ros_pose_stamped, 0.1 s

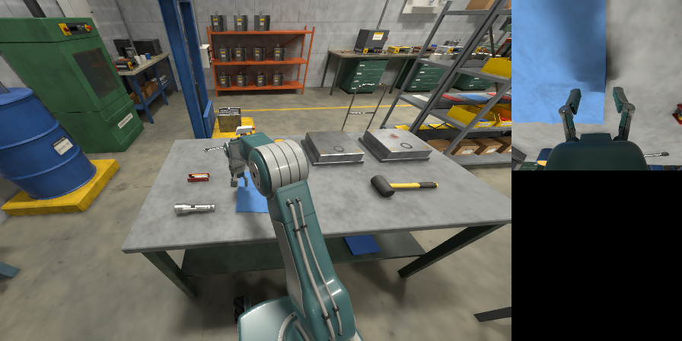R 576 140 47, -2 -5 -100, 14 99 -5, 47. Base. Head -8 42. Camera 25 144 630, 73 -10 -67, -14 -99 0
pose: {position: {x: 0.5759, y: 0.1401, z: 0.0466}, orientation: {x: -0.072, y: -0.997, z: 0.025, w: 0.007}}
gripper: {position: 0.0469}
base: {forward: 0.0000, left: 0.0000, turn_left: 0.000}
head: {pan: -0.140, tilt: 0.733}

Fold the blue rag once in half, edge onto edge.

pose: {position: {x: 0.5806, y: 0.1456, z: 0.0259}, orientation: {x: -0.074, y: -0.997, z: 0.023, w: 0.001}}
base: {forward: 0.0000, left: 0.0001, turn_left: 0.000}
